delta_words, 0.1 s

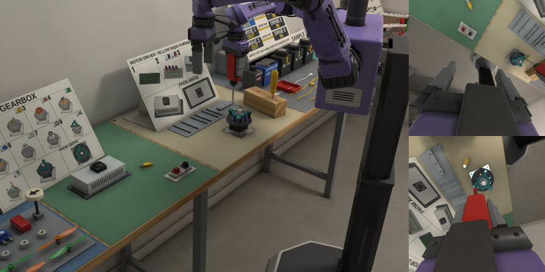R 126 645 1706, 1 100 0, 64 -1 -76, 46. L 6 521 1425, 0 100 0, 32 0 95, 94. Base. Camera 895, 1 48 88, 100 -2 0

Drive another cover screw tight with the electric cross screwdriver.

R left 3 away 11 tipaway 0 close 10 L right 1 near 1 tipaway 0 B500500500
